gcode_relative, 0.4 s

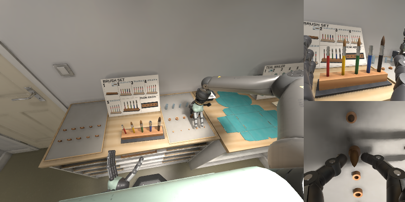R 530 -389 40, 0 0 -100, -100 -1 0, 22, tips 0 -21 145, 23 102 129, 0 18 146, -23 102 129. L 268 93 164, 90 -32 31, -33 -94 0, 126, tips 0 76 145, 23 -74 147, 0 -74 147, -23 -74 147. Base. Head -8 48. Camera 130 -13 702, 66 -9 -74, -14 -99 0

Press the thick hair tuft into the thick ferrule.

T1 G91 G1 X0.0 Y0.0 Z0.0 A0.0 B0.0 C0.0 S8.6
T1 M100 (thumb) 0.0 4.7 -0.1
T1 M100 (middle) 0.0 -4.9 0.0
